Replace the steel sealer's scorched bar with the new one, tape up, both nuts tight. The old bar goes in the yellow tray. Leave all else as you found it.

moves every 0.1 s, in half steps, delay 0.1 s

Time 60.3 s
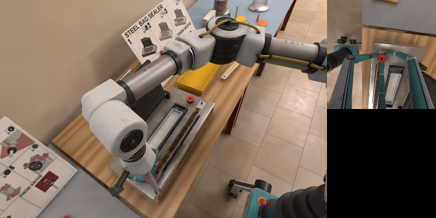C551 R478634297495600498434498575024t500482699i517509699m485510699e533576361

R501498499500354500500
R501498499500354500500
R503498497500362500500t500510497i487492495m511493496
R503498497500398500500t500503499i496497499m504497499
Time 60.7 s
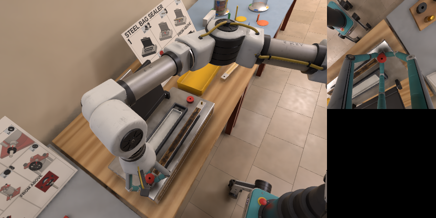C551 R475634298498600494400498506024t500482699i517509699m485510699e533577361

R503498497500446500500t500499500i501500500m500501500
R503498497500516500500t500498500m500501500
R500498497500576500500t500498500i502500500m500501500
R500498497500618500500t500498500i502500500m499501500
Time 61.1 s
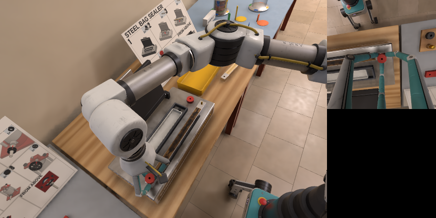C551 R473634298500600494406498466028t500481699i518511699m483512699e533578361

R500498497500638500500t500494500i505503500m495502500e500488497
R501498499500644500500t500493500m493502500
R501498499501646499500m495501500
R501498499500646500500i501501500
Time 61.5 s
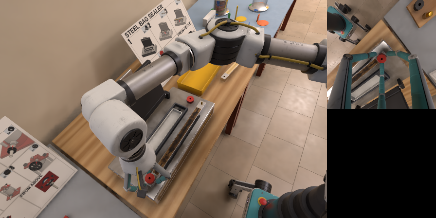C551 R476634298496600495405498532038t500475699i523512700m479514700e533576361

R500498497500644500500
R501498496501644501500
R501498499500644500500
R503498497500646500500
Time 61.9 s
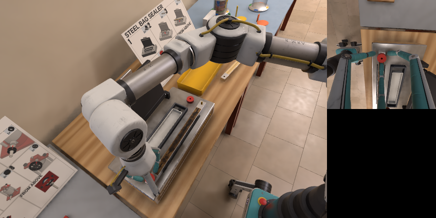C551 R478634296494600499456498590042t500473699i524513700m477514700e534575361

R501498499500646500500
R501498499500646500500
R500498497500646500500
R500500497500646500500
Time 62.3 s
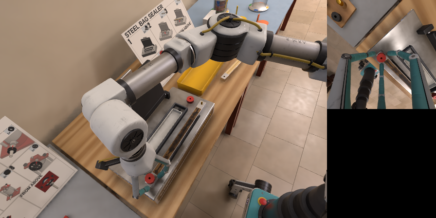C551 R478634293496600503533498595042t500473699i524513700m477514700e534573361

R500500497500646500500
R501498496501644499500
R501498496501644499500
R503498497501644499500
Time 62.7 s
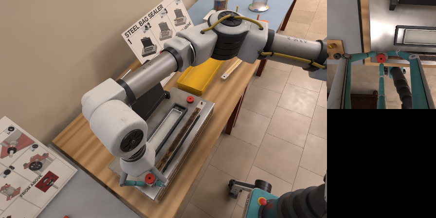C551 R476634290499600505590498544042t500473699i524513700m477514700e534572360

R501498499500646500500
R501498499500646500500
R501498499500646500500
R500500497500646500500
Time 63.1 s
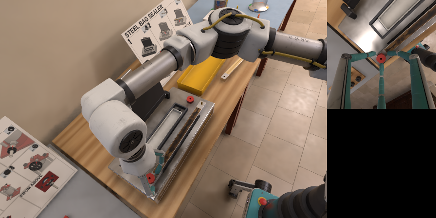C551 R473634290504600504594498467042t500473699i524513700m477514700e534570360

R500500497500646500500e503484497
R500498497500644500500
R503498497500644500500t500502500i497499500m502498500
R501498496500644500500t500507500i492496500m507495500
